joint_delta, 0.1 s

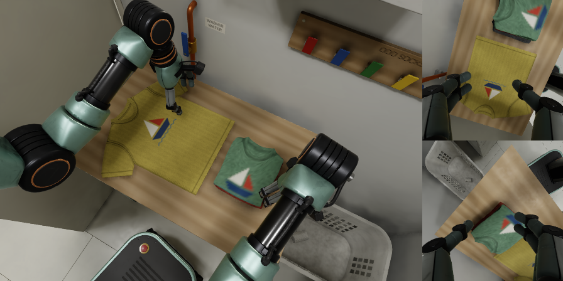R joints 28 -8 77 -7 -105 -148, 561 -181 988, 0 0 -100, -87 50 0, 71, tips 0 -43 146, 12 46 147, -12 46 147. L joints 29 -4 85 4 -107 31, 580 174 1038, 11 -15 -98, -89 -46 -3, 72, tips 0 44 146, 12 -45 146, -12 -45 146. Torso joints 887. Base. Camera 333 -121 1608, 32 25 -91, 65 -76 2

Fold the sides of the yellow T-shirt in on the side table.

R532494466497501436488t500506500i500491500m500491500 L524486455462499425490t500493500i500505500m500505500
